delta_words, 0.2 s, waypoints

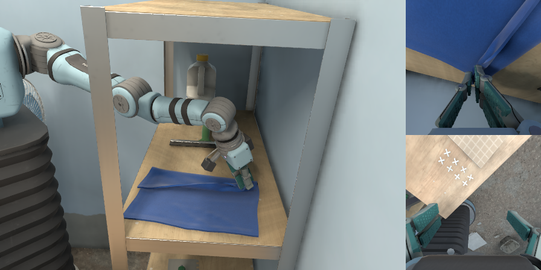R -386 402 176, 0 100 0, -73 0 -68, 120. L 135 447 655, 39 90 22, -45 -2 90, 5. Camera 647, 2 43 90, 100 -4 0

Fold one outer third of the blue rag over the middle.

R right 0 L down 1 tipaway 0 open 2
